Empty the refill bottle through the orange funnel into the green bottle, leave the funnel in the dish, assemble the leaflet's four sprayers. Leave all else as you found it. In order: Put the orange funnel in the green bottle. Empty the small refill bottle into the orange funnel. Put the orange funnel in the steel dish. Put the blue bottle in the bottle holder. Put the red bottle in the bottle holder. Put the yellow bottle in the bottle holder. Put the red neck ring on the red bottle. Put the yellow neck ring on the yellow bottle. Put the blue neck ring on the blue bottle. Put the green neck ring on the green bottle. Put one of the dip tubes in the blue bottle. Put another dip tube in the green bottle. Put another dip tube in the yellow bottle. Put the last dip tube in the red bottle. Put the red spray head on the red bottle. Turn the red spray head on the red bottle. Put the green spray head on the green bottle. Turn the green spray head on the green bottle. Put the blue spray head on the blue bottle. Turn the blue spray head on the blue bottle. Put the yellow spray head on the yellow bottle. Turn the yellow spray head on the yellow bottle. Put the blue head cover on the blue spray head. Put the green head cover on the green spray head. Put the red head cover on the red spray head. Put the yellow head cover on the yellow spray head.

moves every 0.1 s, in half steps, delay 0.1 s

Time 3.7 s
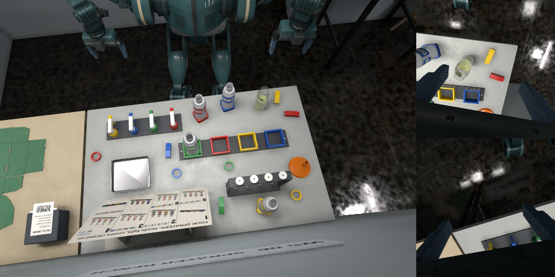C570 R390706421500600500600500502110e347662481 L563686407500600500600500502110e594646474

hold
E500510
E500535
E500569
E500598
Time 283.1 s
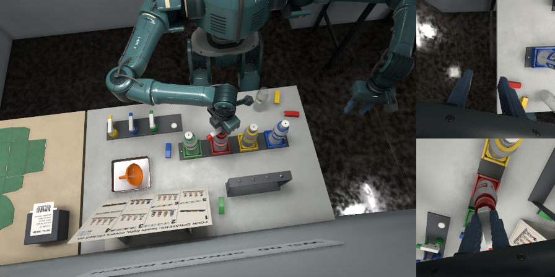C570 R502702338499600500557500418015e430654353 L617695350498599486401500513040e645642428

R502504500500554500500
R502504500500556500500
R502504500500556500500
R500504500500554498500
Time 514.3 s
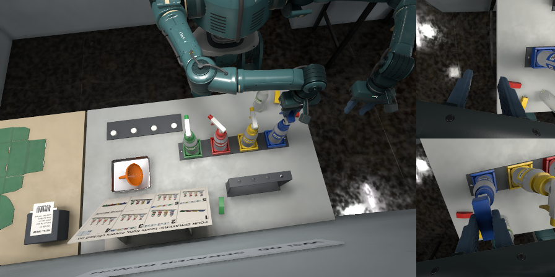C570 R562696349500600500401500485021e487647355 L617695350498599486401500513040e645641428

hold
hold
hold
hold
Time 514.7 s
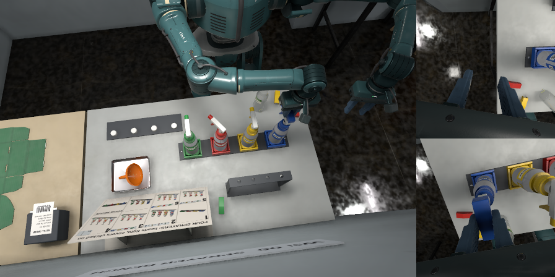C570 R562696349500600500401500485021e487647355 L617695350498599486401500513040e645641428

hold
hold
hold
hold
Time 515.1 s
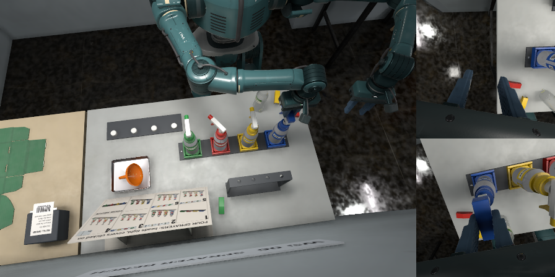C570 R562696349500600500401500485021e487647355 L617695350498599486401500513040e645641428

hold
hold
hold
hold
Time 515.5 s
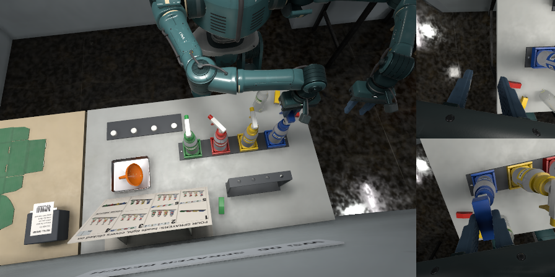C570 R562696349500600500401500485021e487647355 L617695350498599486401500513040e645641428

hold
hold
hold
hold
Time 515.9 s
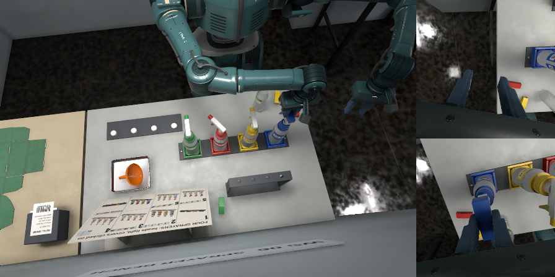C570 R562696349500600500401500485021e487647355 L617695350498599486401500513040e645641428

hold
hold
hold
hold
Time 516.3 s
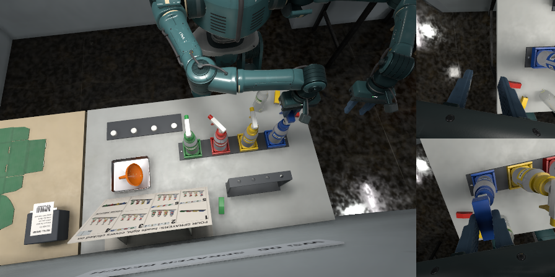C570 R562696349500600500401500485021e487647355 L617695350498599486401500513040e645641428

hold
hold
hold
hold
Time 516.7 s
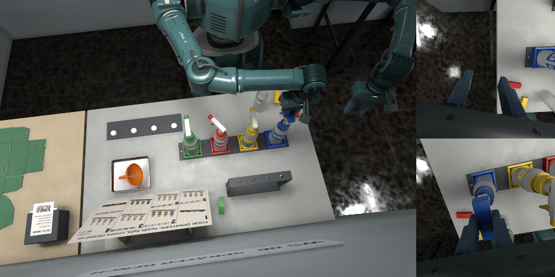C570 R562696349500600500401500485021e487647355 L617695350498599486401500513040e645641428

hold
hold
hold
hold
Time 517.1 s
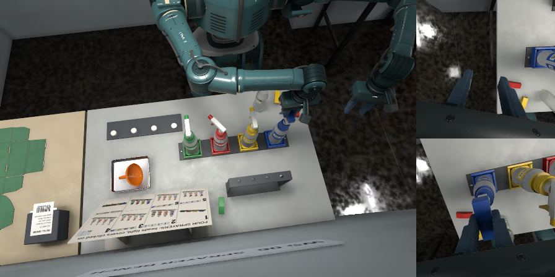C570 R562696349500600500401500485021e487647355 L617695350498599486401500513040e645641428

hold
hold
hold
hold
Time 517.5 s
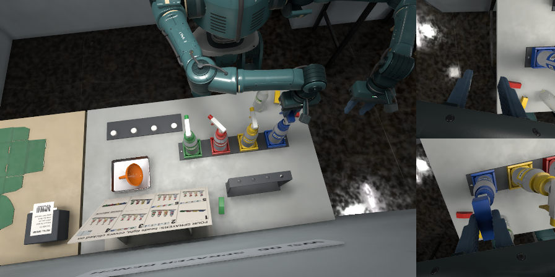C570 R562696349500600500401500485021e487647355 L617695350498599486401500513040e645641428

hold
hold
hold
hold
